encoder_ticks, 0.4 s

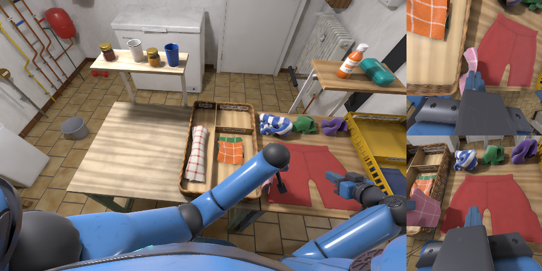R joints 55 -1 124 43 -99 -52, 417 -442 188, 70 16 -69, 22 -98 0, 0. L joints -53 26 91 -4 -96 54, 437 -233 162, 28 -25 -93, 1 -97 26, 3. Torso joints 702. Base. Head 6 54. Camera 103 7 818, 58 6 -81, 10 -99 0
2679,2035,3457,2532,926,1459,0,1444,2343,3089,1999,958,2666,3,702,0,0,2048,2113,2665

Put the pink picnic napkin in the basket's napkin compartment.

2679,2035,3458,2532,926,1459,3,1459,2318,3122,2020,962,2660,4,702,0,0,2048,2113,2665
